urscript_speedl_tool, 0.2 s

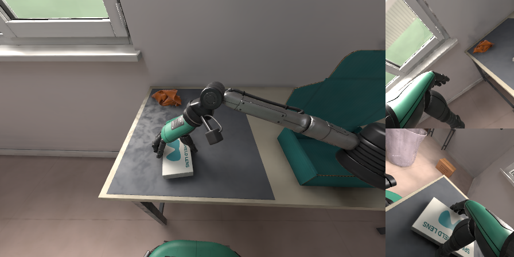R -56 373 238, 0 100 0, -99 0 -12, 96, tips 15 -12 123, 21 106 124, 4 106 125, -13 107 122, -28 104 102. L -433 109 225, 0 100 0, -6 0 -100, 96, tips 15 12 123, 21 -106 124, 4 -106 125, -13 -107 122, -28 -104 102. Base. Head 3 34. Camera 395, -1 74 67, 100 1 0

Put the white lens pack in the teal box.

speedl(in_tool([0.000, 0.000, 0.000, 0.00, 0.00, 0.00]), a=5) # right
rq_move(0) # right
set_thumb([0.000, 0.010, 0.002]) # right
set_index([0.000, -0.012, 0.002]) # right
set_middle([0.000, -0.012, 0.000]) # right
set_ring([0.000, -0.012, 0.000]) # right
set_little([0.000, -0.007, 0.005]) # right
speedl(in_tool([0.000, 0.000, 0.000, 0.00, 0.00, 0.00]), a=5) # left
rq_move(0) # left
set_thumb([0.000, 0.000, 0.000]) # left
set_index([0.000, 0.000, 0.000]) # left
set_middle([0.000, 0.000, 0.000]) # left
set_ring([0.000, 0.000, 0.000]) # left
set_little([0.000, 0.000, 0.000]) # left
set_base([0.000, 0.000, 0.00])
set_head([0.00, 0.00])
